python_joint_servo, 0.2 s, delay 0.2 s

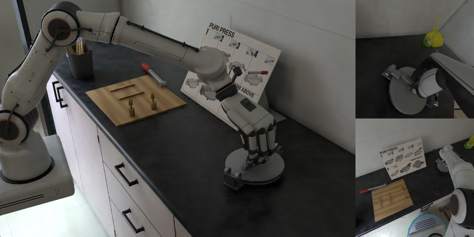R joints 24 29 86 -50 45 51, 694 -354 58, 2 -3 -100, 48 -88 4, 8, tips 21 51 176, 29 80 178, 5 80 178, -18 78 172, -39 79 155. Torso joints 425. Base. Camera 128 -1297 798, 29 82 -49, 93 -36 -6
arm.servo_j([0.412, 0.511, 1.501, -0.870, 0.779, 0.889])
arm.gripper.move(0.008)
arm.move_thumb(0.021, 0.051, 0.176)
arm.move_index(0.029, 0.080, 0.178)
arm.move_middle(0.005, 0.080, 0.178)
arm.move_ring(-0.018, 0.078, 0.172)
arm.move_little(-0.039, 0.079, 0.155)
torso.move(0.425)
base.move(0.000, 0.000, 0.000)

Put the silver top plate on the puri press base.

arm.servo_j([0.412, 0.515, 1.504, -0.873, 0.773, 0.896])
arm.gripper.move(0.000)
arm.move_thumb(0.019, 0.074, 0.168)
arm.move_index(0.028, 0.064, 0.172)
arm.move_middle(0.006, 0.074, 0.175)
arm.move_ring(-0.017, 0.076, 0.171)
